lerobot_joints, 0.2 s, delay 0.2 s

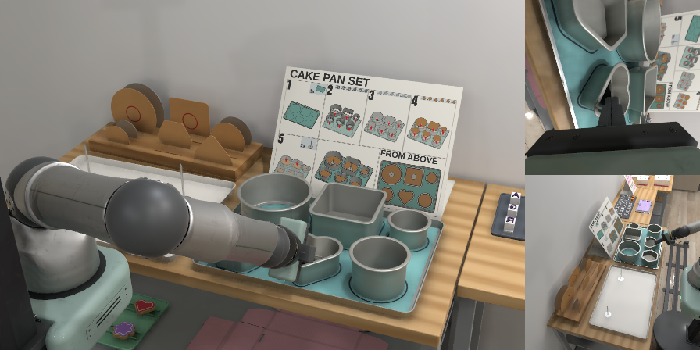R joints 125 68 59 130 -165 1 -16, 323 -359 904, 79 -2 -61, 61 -1 79, 1. Torso joints 588. Base. Camera -776 -733 1736, 81 33 -49, 36 -93 -3
{"j1.pos": 124.7, "j2.pos": 68.3, "j3.pos": 58.8, "j4.pos": 129.8, "j5.pos": -165.0, "j6.pos": 1.1, "j7.pos": -16.2, "grip.pos": 1, "t1.pos": 587.8, "forward.pos": 0.0, "left.pos": 0.0, "turn_left.pos": 0.0}

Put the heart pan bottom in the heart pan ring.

{"j1.pos": 124.5, "j2.pos": 67.9, "j3.pos": 58.7, "j4.pos": 130.0, "j5.pos": -164.9, "j6.pos": 1.4, "j7.pos": -16.1, "grip.pos": 14, "t1.pos": 587.7, "forward.pos": 0.0, "left.pos": -0.2, "turn_left.pos": 0.0}
